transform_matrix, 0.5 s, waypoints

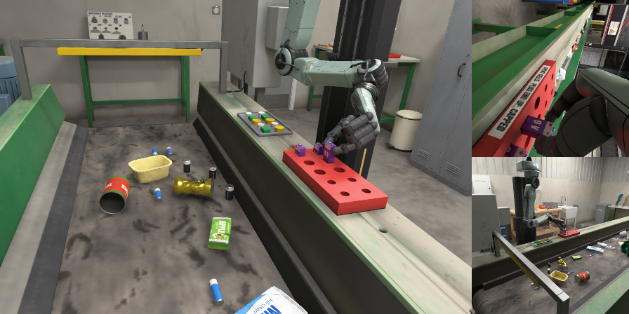R 189 372 273, 83 2 -56, -4 100 -2, 12, tips 21 33 149, 21 76 150, 8 53 81, -13 50 72. Base. Camera 681 1051 590, -30 -86 -41, -95 30 5
matrix: -0.558 -0.035 0.829 0.189 -0.040 0.999 0.016 0.372 -0.829 -0.025 -0.559 0.273; gripper: 0.012; thumb: 0.021 0.033 0.149; index: 0.021 0.076 0.150; middle: 0.008 0.053 0.081; ring: -0.013 0.050 0.072
base: 0.000 0.000 0.000

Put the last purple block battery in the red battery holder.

matrix: -0.558 -0.035 0.829 0.189 -0.040 0.999 0.015 0.373 -0.829 -0.025 -0.559 0.271; gripper: 0.000; thumb: 0.020 0.041 0.147; index: 0.022 0.067 0.148; middle: 0.008 0.052 0.083; ring: -0.014 0.049 0.074
